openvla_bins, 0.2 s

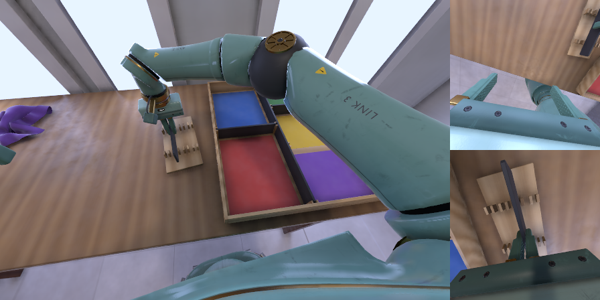R -180 -67 512, 0 57 82, -96 24 -17, 5. L -365 18 198, 0 57 82, 97 -20 14, 110. Base. Head -14 55. Camera 449, 0 -57 -82

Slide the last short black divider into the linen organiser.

129 117 111 128 128 128 0 128 128 128 128 128 128 255 128 128 128 128 128
